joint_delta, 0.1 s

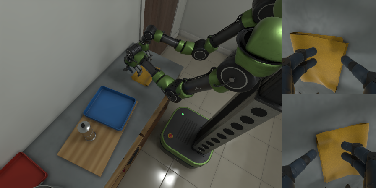R joints -13 24 78 0 -77 -163, 603 -71 57, -28 12 -95, -96 0 28, 46, tips 0 -32 146, 12 31 146, -12 31 147. L joints -13 22 81 0 -78 -164, 591 76 58, -28 -12 -95, 96 0 -28, 46, tips 0 32 145, 12 -31 146, -12 -31 147. Torso joints 606. Base. Camera 184 694 978, 26 -45 -85, -84 -55 4

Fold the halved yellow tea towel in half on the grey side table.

R498492514497498507501t500500500i500500500m500500500 L499492513496500506500t500500500i500500500m500500500 B500500500
